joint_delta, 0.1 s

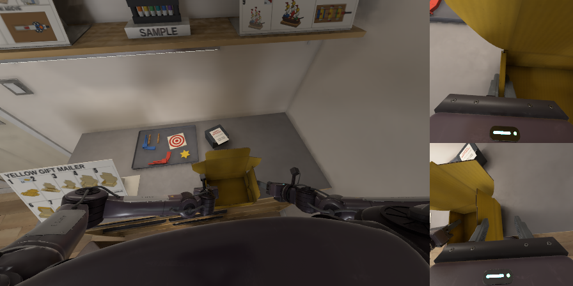R joints 40 89 -112 124 20 -17 -85, 324 -281 927, 59 28 -76, -5 -92 -38, 57. L joints 42 23 -108 95 3 -70 -78, 379 -4 839, 58 -2 -82, -5 -100 -1, 9. Torso joints 888. Base. Head -9 54. Camera 125 -13 1589, 57 -9 -81, -15 -99 0

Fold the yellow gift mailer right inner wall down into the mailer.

R513487517498472483518501 L504498493500505500500497 B500500500
